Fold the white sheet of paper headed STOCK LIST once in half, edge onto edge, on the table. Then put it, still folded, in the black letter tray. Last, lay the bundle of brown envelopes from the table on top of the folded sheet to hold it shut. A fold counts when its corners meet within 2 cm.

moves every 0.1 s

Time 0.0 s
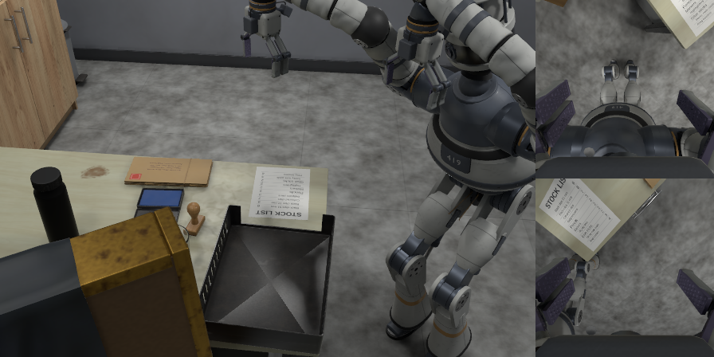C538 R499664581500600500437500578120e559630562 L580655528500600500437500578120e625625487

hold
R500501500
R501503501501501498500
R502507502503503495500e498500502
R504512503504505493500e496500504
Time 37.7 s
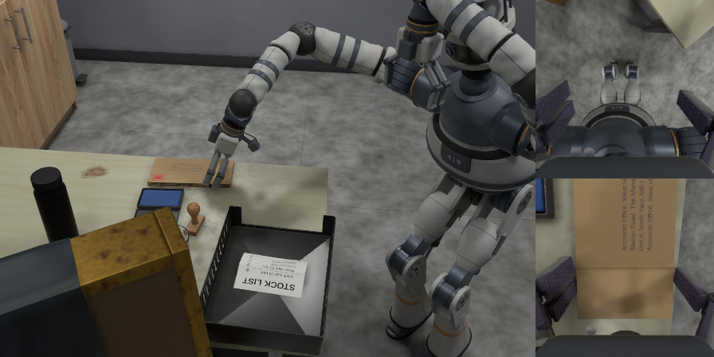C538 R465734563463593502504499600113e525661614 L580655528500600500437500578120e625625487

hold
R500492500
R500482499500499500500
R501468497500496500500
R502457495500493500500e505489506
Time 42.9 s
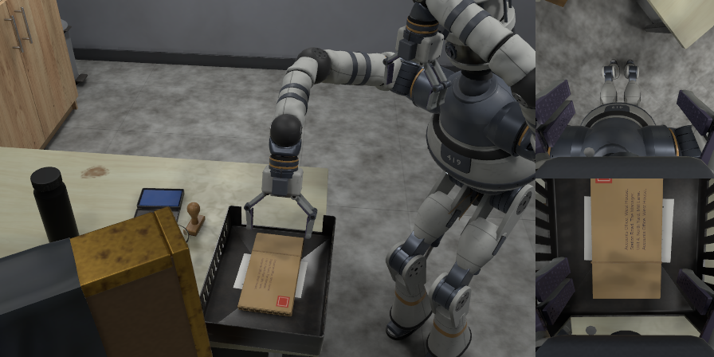C538 R509716488494593463401500516120e529660575 L580655528500600500437500578120e625625487

R516456521500500500500e501475525
R520460526e501476529
R522464529e501479531
R522467528
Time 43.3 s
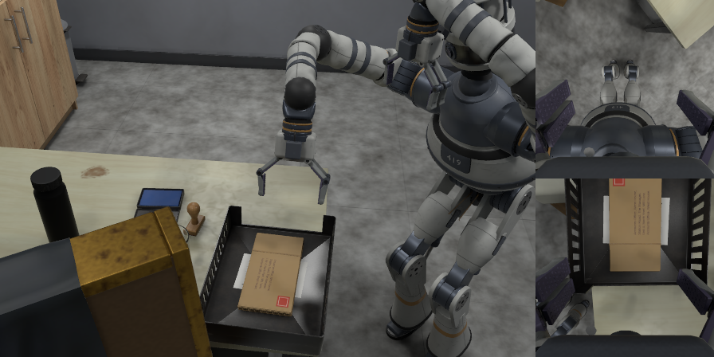C538 R516699497493592462401499517120e529650586 L580654528500600500437500578120e625625487

R517476522
R511485515
R505493507
hold
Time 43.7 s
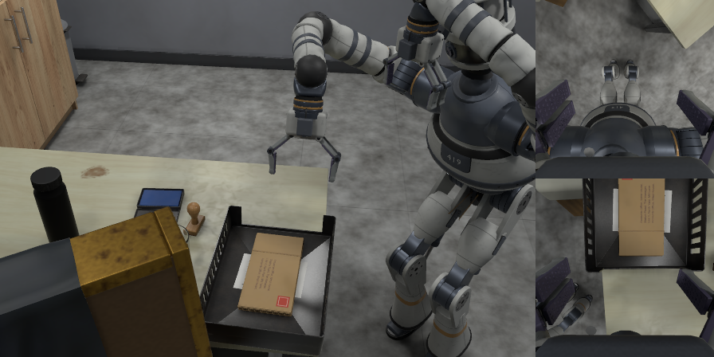C538 R521692504493592462401500516120e530645593 L580655528500600500437500578120e625625487

R501500500
hold
hold
hold
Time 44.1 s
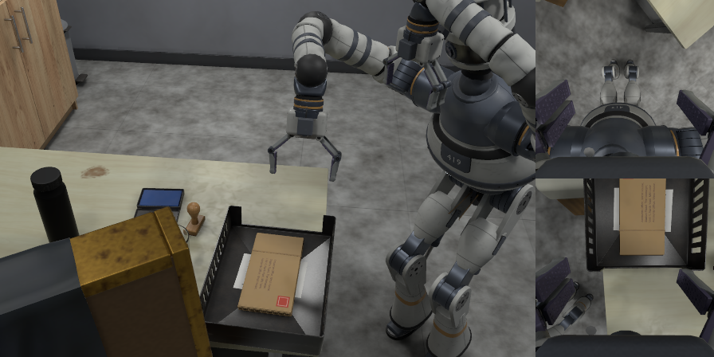C538 R521692504494593463401500516120e530645593 L580655528500600500437500578120e625625487

hold
hold
hold
hold
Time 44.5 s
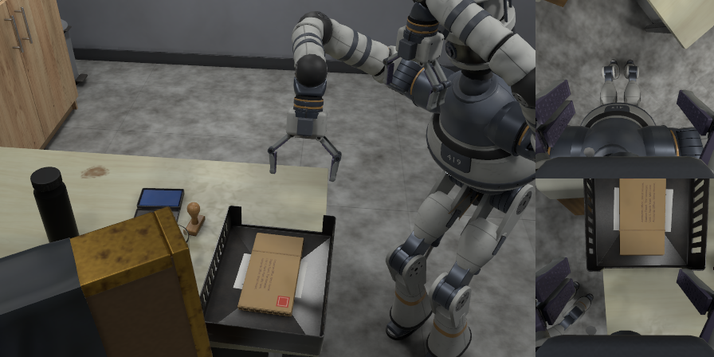C538 R521692504494593463401500516120e530645593 L580655528500600500437500578120e625625487

done
